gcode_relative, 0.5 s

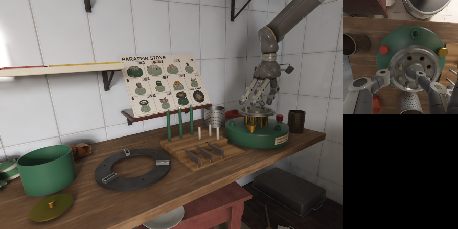R 699 -45 170, 0 1 -100, -35 94 1, 23, tips 0 -25 176, 30 124 157, 0 22 178, -30 120 161. Base. Camera -77 487 355, 96 -12 -25, -14 -99 -6

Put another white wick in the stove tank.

G91 G1 X0.4 Y1.6 Z7.3 A0.0 B0.0 C0.0 S23.7
M100 (ring) 0.0 1.7 -1.9
